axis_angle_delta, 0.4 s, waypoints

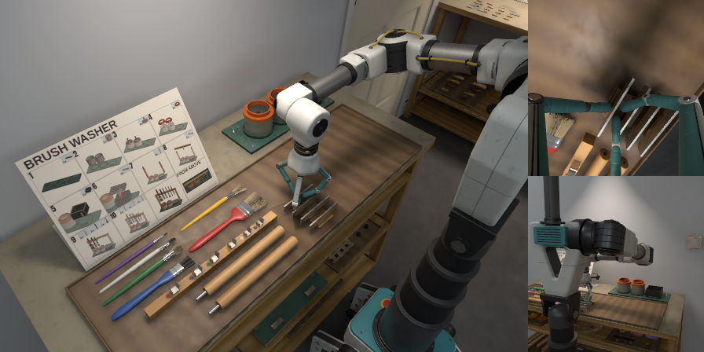R 396 119 10, 0 0 -100, -100 1 0, 17, tips 0 -15 167, 13 7 168, -13 7 168. Base. Camera -28 704 851, 48 -50 -72, -71 -71 2

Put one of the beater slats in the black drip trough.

position: 0.0 0.0 -0.3; rotation: 0.70 -0.71 0.05 0.1; gripper: 1.7; thumb: 0.0 0.0 0.0; index: 0.0 0.0 0.0; middle: 0.0 0.0 0.0
base: 0.0 0.0 0.0
